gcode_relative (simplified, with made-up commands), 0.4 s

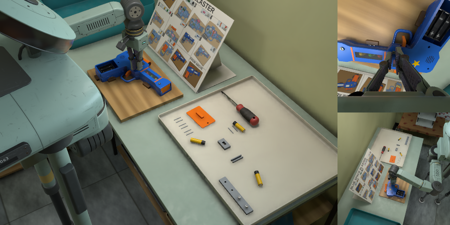R 588 279 75, 0 1 -100, -19 98 1, 8. Base. Camera -41 -734 1004, 43 56 -71, 78 -62 -3

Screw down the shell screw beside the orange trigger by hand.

G91 G1 X0.1 Y-1.2 Z0.0 A0.1 B0.1 C-7.8 S0.0
